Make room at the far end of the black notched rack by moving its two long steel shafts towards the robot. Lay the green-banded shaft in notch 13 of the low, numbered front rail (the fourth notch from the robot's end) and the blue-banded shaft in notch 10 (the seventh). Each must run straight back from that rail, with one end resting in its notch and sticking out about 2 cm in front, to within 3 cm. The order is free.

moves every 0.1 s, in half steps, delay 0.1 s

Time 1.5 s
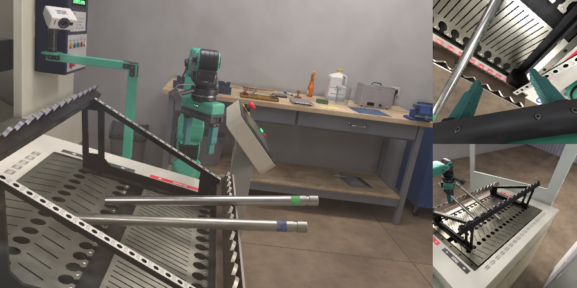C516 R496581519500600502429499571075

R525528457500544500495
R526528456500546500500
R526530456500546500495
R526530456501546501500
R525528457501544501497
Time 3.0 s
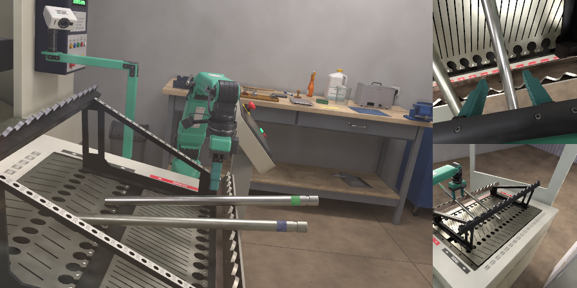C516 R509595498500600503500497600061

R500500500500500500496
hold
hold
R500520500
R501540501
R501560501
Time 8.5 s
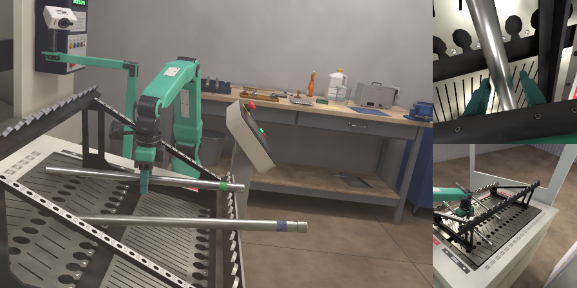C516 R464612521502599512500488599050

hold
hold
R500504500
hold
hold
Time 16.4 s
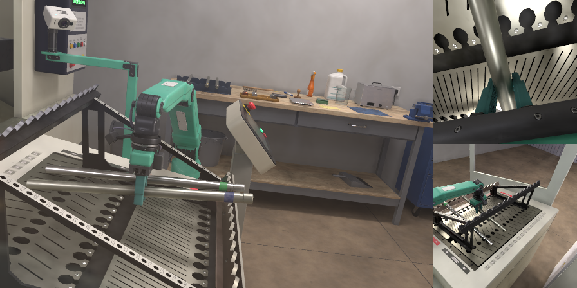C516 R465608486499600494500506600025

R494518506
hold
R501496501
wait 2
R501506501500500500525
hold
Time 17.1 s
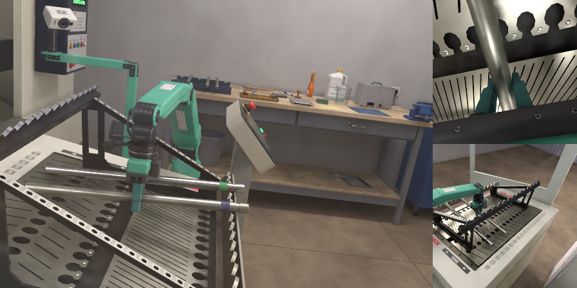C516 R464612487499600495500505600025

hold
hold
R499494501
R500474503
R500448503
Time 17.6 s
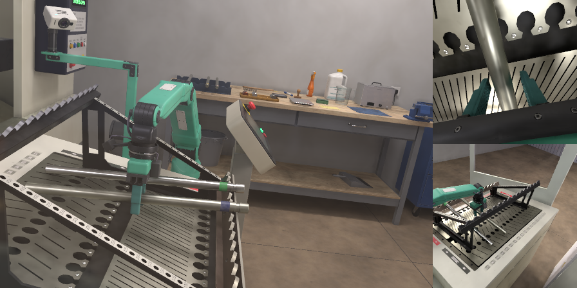C516 R464612487499600495500505600050

R500428503
R503414508500500500516
R512404520
R520406531500500500537
R526418539
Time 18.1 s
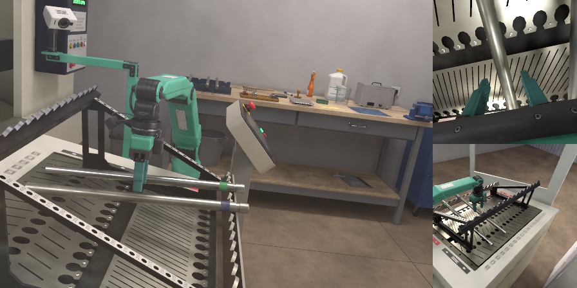C516 R465596489499600495500505600062

R526436542500500500517
R524446541
R520458534500500500509
R514464525
R510476518
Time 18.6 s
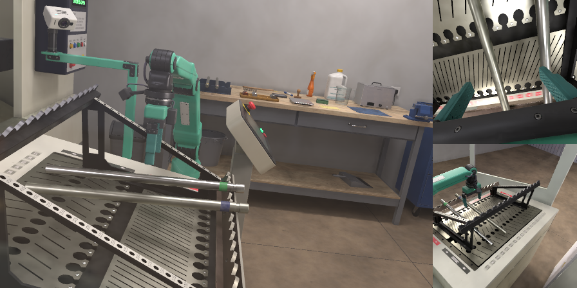C516 R470581497499600494500506600110

hold
hold
hold
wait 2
R500502500
R499504499
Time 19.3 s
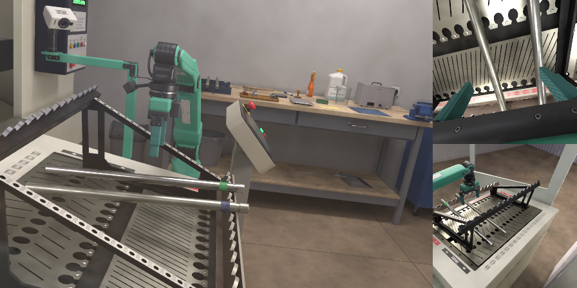C516 R472578500499600495500505600110

hold
hold
R500500500
hold
hold
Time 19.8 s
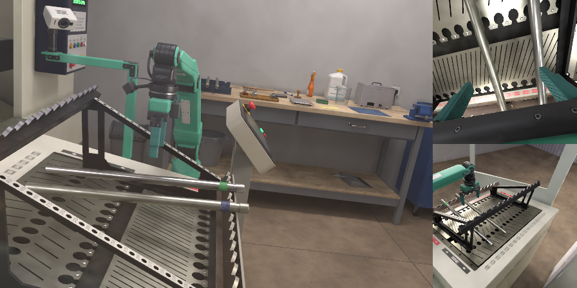C516 R471579500499600495500505600110

hold
hold
hold
hold
hold
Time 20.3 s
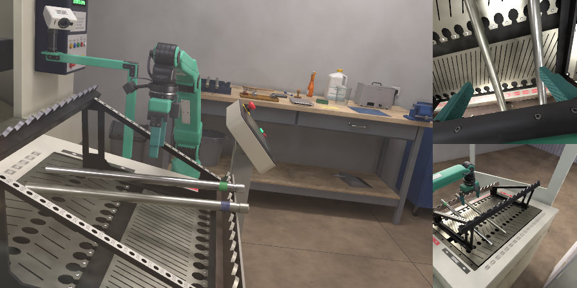C516 R471579500499600495500505600110

done
